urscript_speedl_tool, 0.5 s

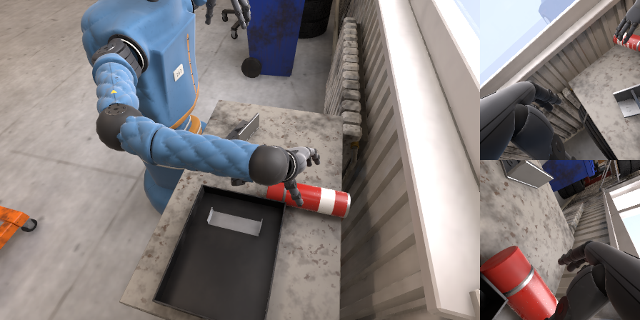R 131 523 339, 45 88 -12, 26 0 97, 96, tips 17 -12 122, 29 104 124, 6 105 125, -18 105 121. L -57 330 803, 0 100 0, -97 0 26, 96, tips 17 13 122, 29 -106 123, 6 -107 125, -18 -107 121. Camera 1439, -4 79 62, 100 5 0

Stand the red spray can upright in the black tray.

speedl(in_tool([0.007, -0.002, 0.081, 0.00, 0.00, 0.00]), a=5) # right
rq_move(12) # right
set_thumb([0.000, 0.010, 0.002]) # right
set_index([0.000, -0.004, 0.000]) # right
set_middle([0.000, -0.006, 0.000]) # right
set_ring([0.000, -0.004, 0.000]) # right
speedl(in_tool([0.000, 0.000, 0.000, 0.00, 0.00, 0.00]), a=5) # left
rq_move(0) # left
set_thumb([0.000, 0.000, 0.000]) # left
set_index([0.000, 0.000, 0.000]) # left
set_middle([0.000, 0.000, 0.000]) # left
set_ring([0.000, 0.000, 0.000]) # left
